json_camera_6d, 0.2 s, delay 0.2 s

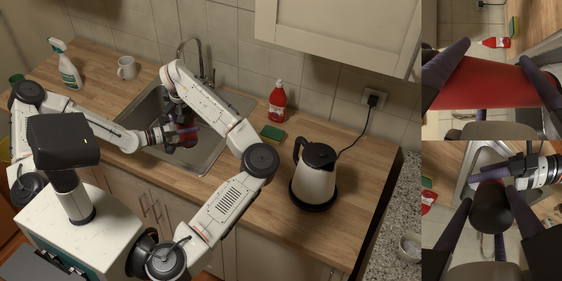R -100 -99 1529, 5 43 90, -63 71 -31, 71. L -66 -47 1623, 95 -21 22, 6 84 54, 101. Camera 1328, -6 -67 -74
{"right": {"position": [-0.100, -0.099, 1.529], "rotation": [0.773, 0.555, -0.306, -0.633, 0.710, -0.310], "gripper": 0.071}, "left": {"position": [-0.066, -0.047, 1.623], "rotation": [0.302, 0.503, -0.810, 0.057, 0.839, 0.542], "gripper": 0.101}}

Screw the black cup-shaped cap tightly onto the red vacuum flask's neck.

{"right": {"position": [-0.100, -0.101, 1.528], "rotation": [0.728, 0.603, -0.326, -0.683, 0.678, -0.270], "gripper": 0.085}, "left": {"position": [-0.066, -0.049, 1.623], "rotation": [0.361, 0.481, -0.799, 0.087, 0.836, 0.542], "gripper": 0.092}}
